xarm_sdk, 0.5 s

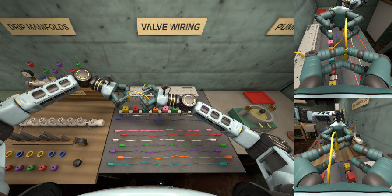R 455 35 243, 22 98 0, 98 -22 0, 39, tips 19 -28 112, 19 27 112, -19 28 112, -19 -28 112. L 449 84 224, -16 -88 -44, -98 18 0, 0, tips 19 14 107, 19 -2 108, -19 -5 111, -19 4 110. Base. Head 0 49. Camera 132 0 592, 66 0 -75, 0 -100 0
right.set_servo_cartesian([454.6, 34.8, 242.7, 142.4, -89.7, 115.1])
right.set_gripper_position(295)
right.move_thumb(18.6, -27.6, 112.0)
right.move_index(18.6, 27.4, 111.6)
right.move_middle(-18.6, 27.6, 112.1)
right.move_ring(-18.6, -27.6, 112.0)
left.set_servo_cartesian([448.8, 84.2, 224.4, -179.8, -63.9, -100.3])
left.set_gripper_position(2)
left.move_thumb(18.5, 14.4, 106.8)
left.move_index(18.6, -2.1, 108.1)
left.move_middle(-18.6, -4.7, 110.6)
left.move_ring(-18.6, 4.3, 110.4)
base.move(0.0, 0.0, 0.0)
head.move(-0.1, 48.7)

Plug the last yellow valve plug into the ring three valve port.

right.set_servo_cartesian([448.7, 69.7, 221.1, -23.2, -87.0, -80.9])
right.set_gripper_position(194)
right.move_thumb(18.6, -21.1, 109.0)
right.move_index(18.6, 18.9, 108.6)
right.move_middle(-18.6, 20.4, 109.1)
right.move_ring(-18.6, -20.3, 109.0)
left.set_servo_cartesian([449.0, 84.4, 224.6, -179.8, -63.9, -100.3])
left.set_gripper_position(0)
left.move_thumb(18.5, 3.4, 98.8)
left.move_index(18.6, 13.9, 90.1)
left.move_middle(-18.6, 17.4, 87.6)
left.move_ring(-18.6, -16.9, 88.3)
base.move(0.0, -0.1, 0.0)
